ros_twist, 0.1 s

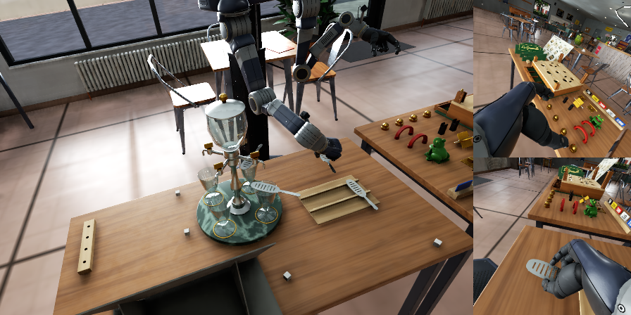R 500 -165 69, -39 23 -89, 50 87 0, 18, tips 15 24 124, 15 69 125, 6 45 62, -10 42 56, -22 42 51. L 428 327 314, 68 -47 -57, -57 -82 0, 85, tips 15 4 124, 24 -96 126, 7 -96 125, -10 -40 66, -21 -39 59. Base. Camera 1012 -938 765, -65 46 -61, 63 77 -10

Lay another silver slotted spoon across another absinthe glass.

right_twist: {linear: {x: 0.011, y: -0.006, z: -0.008}, angular: {x: 0.00, y: 0.00, z: 0.00}}
right_gripper: {position: 0.003}
right_thumb: {thumb_x: 0.000, thumb_y: 0.000, thumb_z: 0.000}
right_index: {index_x: 0.000, index_y: 0.000, index_z: 0.000}
right_middle: {middle_x: 0.000, middle_y: 0.000, middle_z: 0.000}
right_ring: {ring_x: 0.000, ring_y: 0.000, ring_z: 0.000}
right_little: {little_x: 0.000, little_y: 0.000, little_z: 0.000}
left_twist: {linear: {x: 0.015, y: -0.008, z: -0.004}, angular: {x: 0.00, y: 0.00, z: 0.00}}
left_gripper: {position: 0.084}
left_thumb: {thumb_x: 0.000, thumb_y: 0.000, thumb_z: 0.000}
left_index: {index_x: 0.000, index_y: 0.000, index_z: 0.000}
left_middle: {middle_x: 0.000, middle_y: 0.000, middle_z: 0.000}
left_ring: {ring_x: 0.000, ring_y: 0.000, ring_z: 0.000}
left_little: {little_x: 0.000, little_y: 0.000, little_z: 0.000}
cmd_vel: {linear: {x: 0.006, y: -0.003}, angular: {z: 0.00}}
